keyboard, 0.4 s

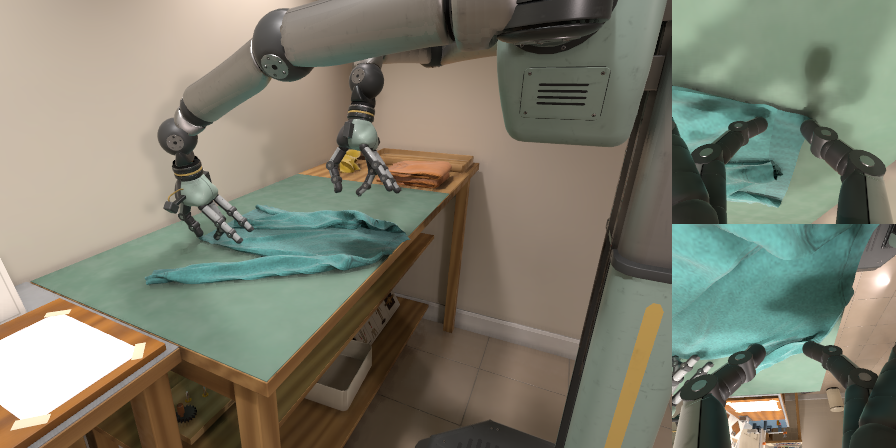R 27 255 879, -17 94 -30, 87 0 -49, 35, tips 0 -27 145, 23 103 129, 0 26 146, -23 102 129. L -305 361 883, 8 98 19, -93 0 36, 31, tips 0 25 145, 23 -102 130, 0 -23 147, -23 -103 129. Base. Camera 1207, 0 36 93, 100 1 0

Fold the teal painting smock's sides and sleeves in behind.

L> f5
